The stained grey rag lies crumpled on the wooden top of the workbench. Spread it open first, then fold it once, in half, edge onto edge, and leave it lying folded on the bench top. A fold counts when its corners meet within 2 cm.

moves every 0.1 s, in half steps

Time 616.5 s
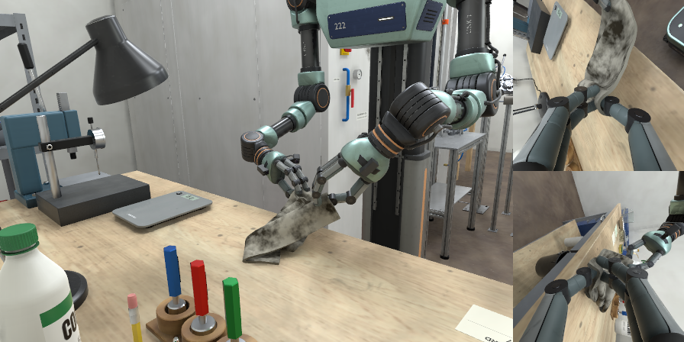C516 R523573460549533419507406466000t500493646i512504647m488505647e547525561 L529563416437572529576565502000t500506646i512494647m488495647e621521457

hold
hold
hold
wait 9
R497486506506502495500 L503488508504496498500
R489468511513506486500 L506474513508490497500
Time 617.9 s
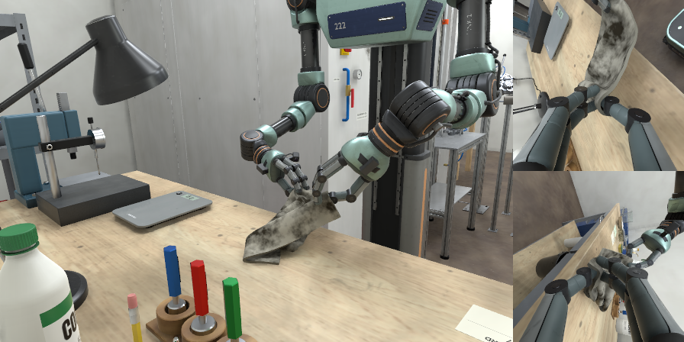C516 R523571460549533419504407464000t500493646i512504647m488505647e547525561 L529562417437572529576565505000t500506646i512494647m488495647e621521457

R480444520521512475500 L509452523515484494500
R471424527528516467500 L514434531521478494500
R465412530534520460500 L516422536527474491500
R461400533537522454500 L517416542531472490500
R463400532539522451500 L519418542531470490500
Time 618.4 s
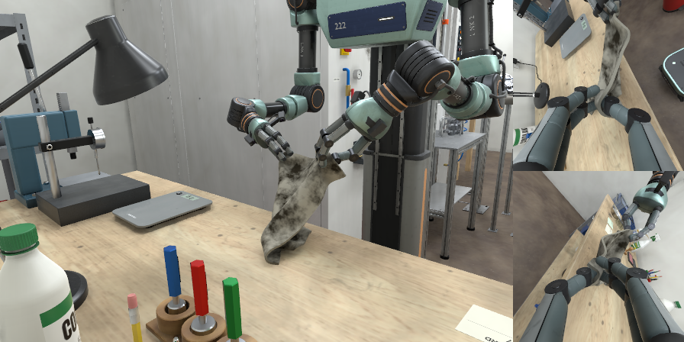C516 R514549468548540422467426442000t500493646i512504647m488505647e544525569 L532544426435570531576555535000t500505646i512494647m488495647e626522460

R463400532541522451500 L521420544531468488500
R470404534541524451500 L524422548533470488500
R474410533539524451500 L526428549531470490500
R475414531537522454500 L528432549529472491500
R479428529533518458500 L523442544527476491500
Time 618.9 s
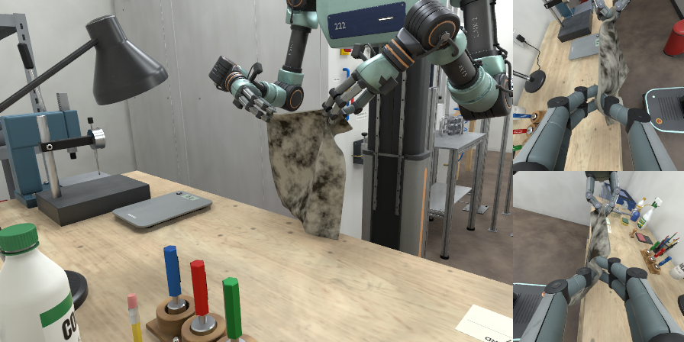C516 R506526476551547427431472433000t500493646i512504647m488505647e527522577 L539524438433568531566533568000t500505646i512494647m488495647e632523463

R486446522525514469500 L516458530521482494500
R491464513516510480500 L510474519514488496500
R497482506 L507486509506494497500
hold
R502498500500500498500
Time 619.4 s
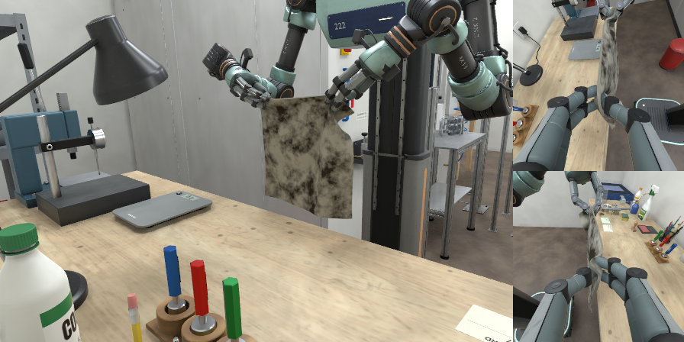C516 R504519478552548429424487436000t500493646i512503647m488505647e518520579 L540520442433567531561525575000t500505646i512494647m488495647e633523463

hold
R502498502
L502498502
hold
hold
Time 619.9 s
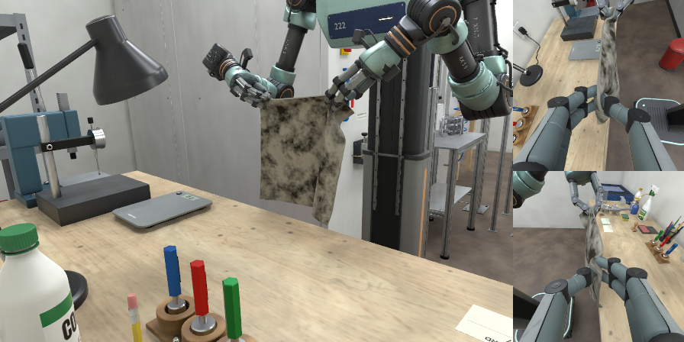C516 R504519478553547429424488436000t500493646i512503647m488505647e518520579 L540520442433567532561526575000t500505646i512494647m488495647e633523463

hold
hold
hold
hold
R502498504
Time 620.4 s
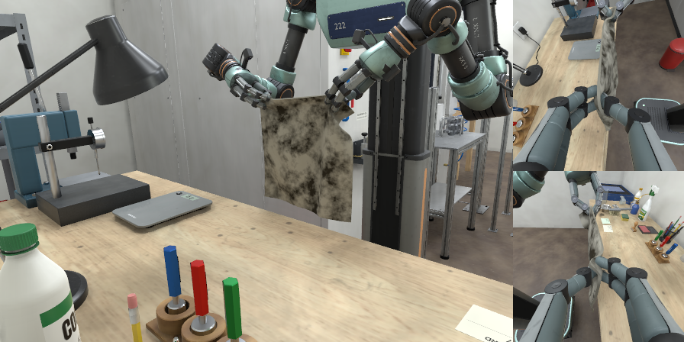C516 R504519478553547429424488436000t500493646i512503647m488505647e519520579 L540520442433567532561526575000t500505646i512494647m488495647e633523463

hold
R502498502
hold
hold
hold
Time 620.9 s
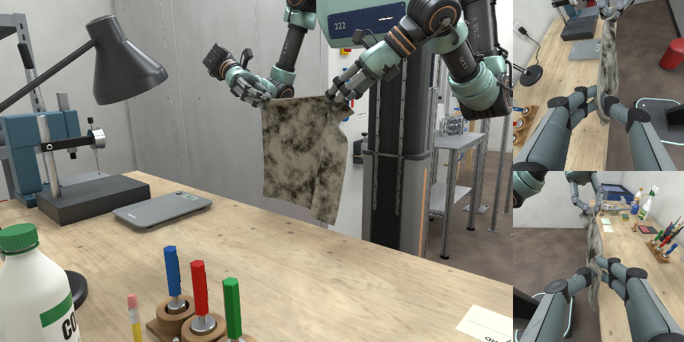C516 R504519478553547429424488436000t500493646i512503647m488505647e519520579 L540520442433567532561526575000t500505646i512494647m488495647e633523463

hold
hold
R502504502 L502502502
R502516502e500516498 L502514502e502516498
R502530502e498534498 L502532502e502534496
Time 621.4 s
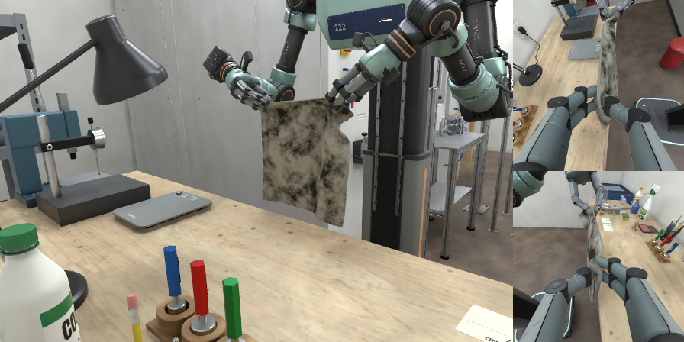C516 R504522479553547429424488436000t500493646i512503647m488505647e519521579 L540522442433567532561526575000t500505646i512494647m488495647e633524464

R502544502e500546498 L502546500e502544498
R500552502e504546500 L502554500e502544504
R500548502e502542500 L502546502e502542502
R502540502e500542498 L502540502e500540500
R502536502e500542498 L502536502e500540498
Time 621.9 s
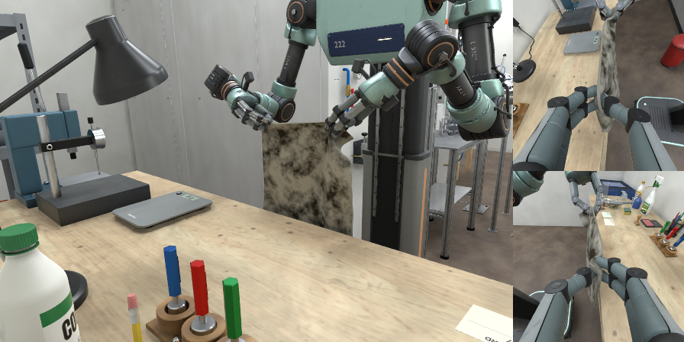C516 R504535479553547429424488436000t500493646i512503647m488505647e519532579 L540535442433567532561526575000t500505646i512494647m488495647e634536464

R502540502e500542498 L502540502e500542498
R502538502e498542498 L502538502e500542498
R502536502e498542498 L502538502e500542496
R502528502e494542499 L502528502e497542490
R500512502e494524499 L502512500e497524490
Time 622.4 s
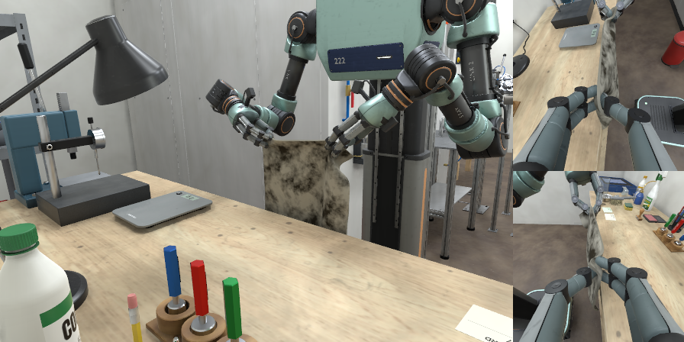C516 R504544479553547429424488436000t500493646i512503647m488505647e519544579 L540545442433567532561525575000t500505646i512494647m488495647e634547464

R500502502
hold
hold
R502500502
hold
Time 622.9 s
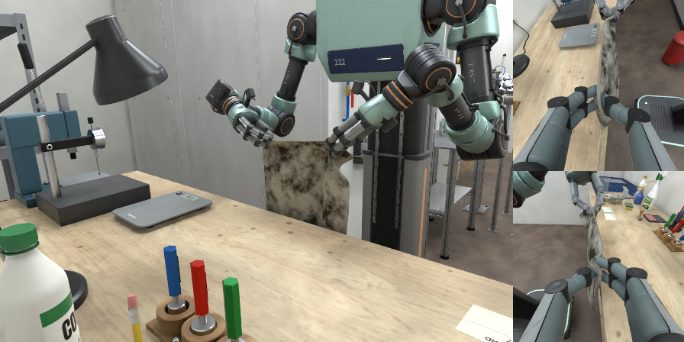C516 R504544479553547429424488436000t500493646i512504647m488505647e519545579 L540544442433567532561526575000t500505646i512494647m488495647e633548463

hold
R498506498 L498508498500500498500
R493518493502502500500 L493518493497500494500
R484532484506506497500 L484530486495500489500
R475546477510510497500 L475542479494500485500
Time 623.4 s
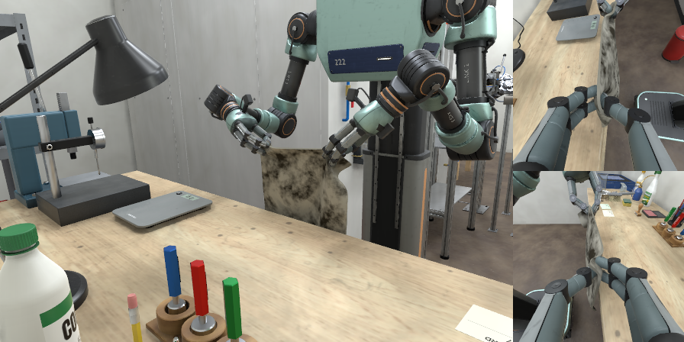C516 R502550476551548429422491438000t500493646i512503647m488505647e520545576 L538550439437572530563524574000t500505646i512494647m488495647e628549465

R468556469513516494500 L466554470492500481500
R461560462517520492500 L459560462492500479500
R457560455521524490500 L453558457492500479500
R450554449523526489500 L448554452490500479500
R448546448525528489500 L444548448488500479500
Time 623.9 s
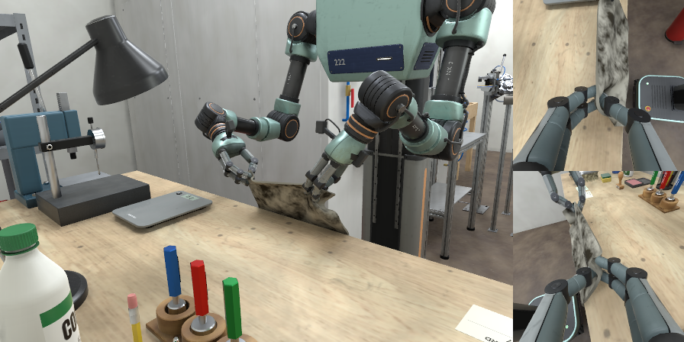C516 R490566464542557429412508454000t500493646i512503647m488505648e521547563 L526566428452584525567517572000t500505646i512494647m488495647e608546466

R446540446525530487500 L442542448486498480500
R445534444523530487500 L440536447483498478500
R443530444521530488500 L440532447481498478500
R446528446519528490500t500530481 L442528448482498480500
R450526449517526490500 L448526452484498482500
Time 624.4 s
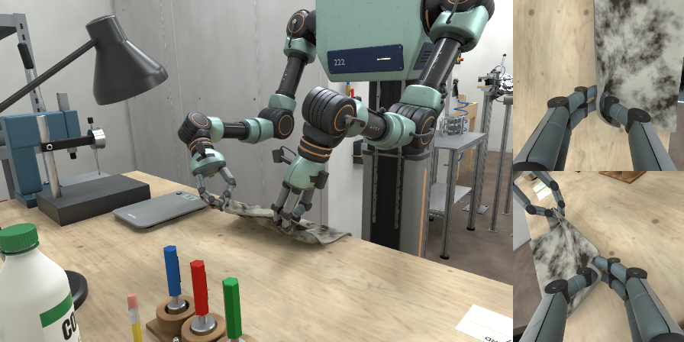C516 R474575449532566432405526481000t500493646i512503647m488505648e515542545 L510576413470595512569513571000t500505646i512494647m488495647e587537459

R457522455513524490500 L453522457486498481500
R459518458511524491500 L455522459486498483500
R464516464509520493500 L462520464488498485500
R470512469507516493500 L469516471490498487500
R479508478506512495500 L478510480493500491500
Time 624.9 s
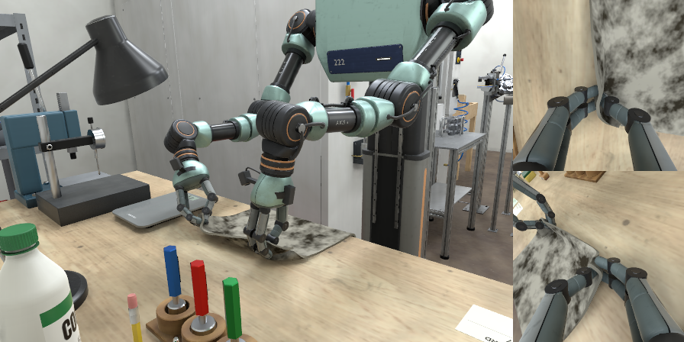C516 R464581438525570433406535501000t500493646i512503647m488505648e508534533 L499582403485599502570509571000t500505646i512494647m488495647e574522449

R488504487504510498500 L488504487493500495500
R496500496 L497500494
hold
R502498502
L502498502
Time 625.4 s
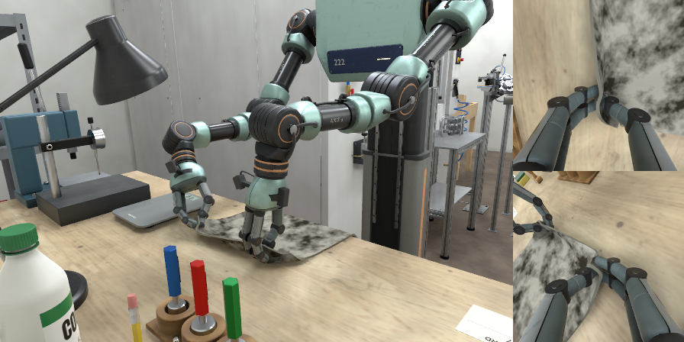C516 R462581437524570433406535504000t500493646i512503647m488505648e506533531 L498582401486599500570510570000t500505646i512494647m488495647e571518448

hold
hold
hold
hold
L506496503
R502496500
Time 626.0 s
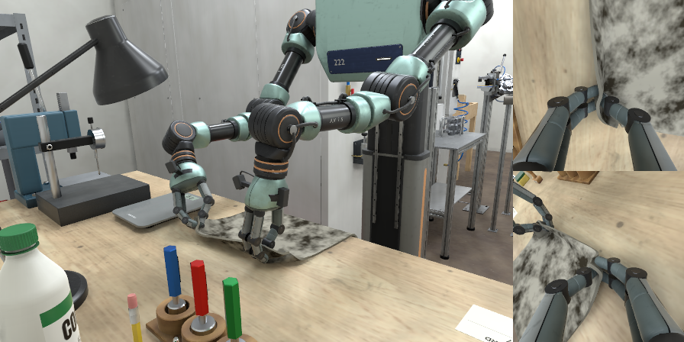C516 R462581437524570433406535504000t500493646i512503647m488505648e506533531 L498582401486599500570510570000t500505646i512494647m488495647e571518448

hold
hold
L502498502
hold
R500498500 L502498500
R498496496 L500498500
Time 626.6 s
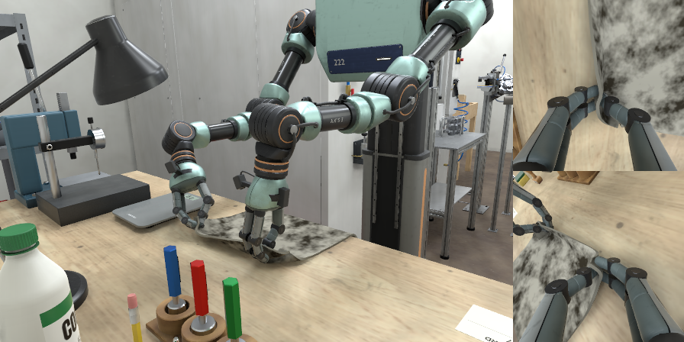C516 R462581437524570433406535504000t500493646i512503647m488505648e506533531 L498582401486599500570510570000t500505646i512494647m488495647e571518448

R493496493 L500500496
R491496491i500477487 L498500496t500471481i500523487
R493496493t500521487i500485491m500483490 L500500496t500479487i500516491m500515491
R496496496t500503495i500502497m500500496 L500498496t500499496i500500497m500499497
R496496500t500487500i500516500m500514499 L500498496t500514500i500487500m500486500
